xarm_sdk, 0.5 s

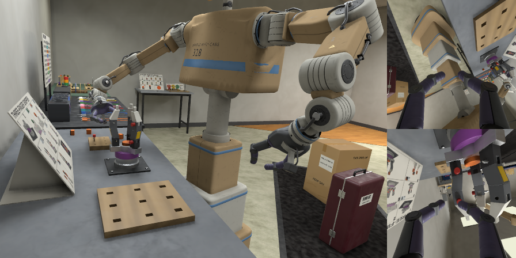R 435 -195 186, 20 95 -23, -93 26 25, 26, tips 0 -21 146, 0 21 147. L 265 429 188, -19 -67 -72, 74 -57 34, 25, tips 0 21 146, 0 -20 147. Base. Camera 822 789 422, -63 -73 -24, -77 64 8
right.set_servo_cartesian([435.4, -195.2, 185.7, 133.1, 70.4, -150.6])
right.set_gripper_position(173)
right.move_thumb(0.0, -21.4, 146.3)
right.move_index(0.0, 20.8, 146.7)
left.set_servo_cartesian([265.2, 428.6, 187.5, 154.6, 37.4, 36.3])
left.set_gripper_position(167)
left.move_thumb(0.0, 21.0, 146.4)
left.move_index(0.0, -20.4, 146.7)
base.move(0.0, 0.0, 0.0)

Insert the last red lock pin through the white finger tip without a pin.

right.set_servo_cartesian([434.6, -198.3, 185.8, 133.0, 70.3, -150.7])
right.set_gripper_position(176)
right.move_thumb(0.0, -21.5, 146.3)
right.move_index(0.0, 20.7, 146.8)
left.set_servo_cartesian([265.1, 428.5, 187.6, 154.6, 37.4, 36.3])
left.move_index(0.0, -20.3, 146.7)
